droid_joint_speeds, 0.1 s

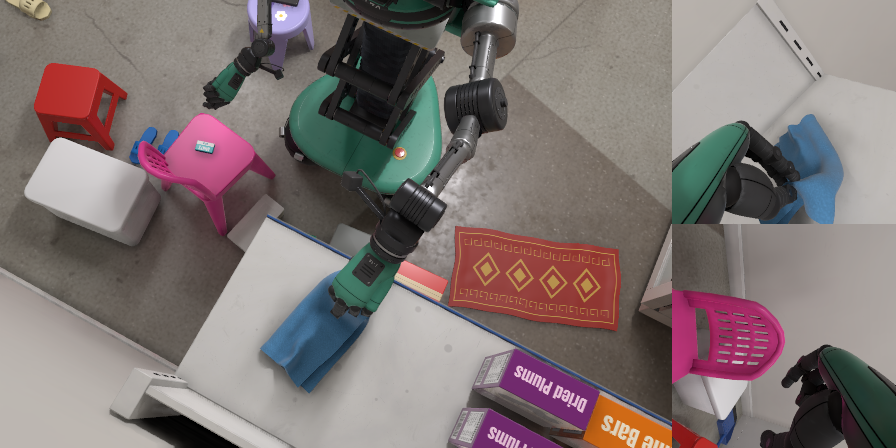R joints -28 36 -17 102 -60 -47 45, 309 -399 577, 20 -76 -61, 96 26 -1, 34, tips 15 13 125, 15 80 126, 7 43 74, -10 40 66, -21 39 60. L joints 107 18 -36 37 47 -77 -6, 752 245 1196, 22 -1 -98, -95 21 -22, 0, tips 12 -36 125, 24 -49 125, 6 -52 126, -10 -43 56, -22 -42 51. Torso joints 211. Camera 909 293 2189, -25 -11 -96, -47 88 2

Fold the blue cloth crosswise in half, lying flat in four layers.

[0.00, 0.00, 0.00, 0.00, 0.00, 0.00, 0.00, 0.65, 0.000, 0.000, 0.000, 0.000, 0.000, 0.000, 0.000, 0.000, 0.000, 0.000, 0.000, 0.000, 0.000, 0.000, 0.000, 0.01, 0.01, 0.14, 0.04, 0.00, 0.47, -0.04, 1.00, 0.000, 0.000, 0.000, 0.000, 0.000, 0.000, 0.000, 0.000, 0.000, 0.000, 0.000, 0.000, 0.000, 0.000, 0.000, 0.000]
